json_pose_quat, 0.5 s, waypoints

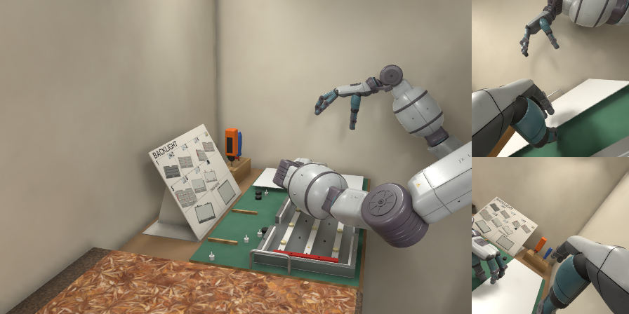R 585 -482 275, 38 3 -93, 92 8 38, 119, tips 21 -14 152, 30 130 154, 6 130 155. L 667 -314 50, 0 -59 -81, 0 81 -59, 31, tips 21 -32 153, 29 -84 154, 6 -84 154. Base. Camera 444 1195 599, 30 -91 -28, -95 -31 -1
{"right": {"position": [0.585, -0.482, 0.275], "rotation": [0.131, 0.663, 0.724, 0.141], "gripper": 0.119, "thumb": [0.021, -0.014, 0.152], "index": [0.030, 0.130, 0.154], "middle": [0.006, 0.130, 0.155]}, "left": {"position": [0.667, -0.314, 0.050], "rotation": [0.001, -0.002, 0.951, -0.310], "gripper": 0.031, "thumb": [0.021, -0.032, 0.153], "index": [0.029, -0.084, 0.154], "middle": [0.006, -0.084, 0.154]}, "base": [0.000, 0.000, 0.000]}

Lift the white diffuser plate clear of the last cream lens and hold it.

{"right": {"position": [0.585, -0.482, 0.274], "thumb": [0.021, -0.013, 0.152]}, "left": {"position": [0.667, -0.332, 0.044]}}
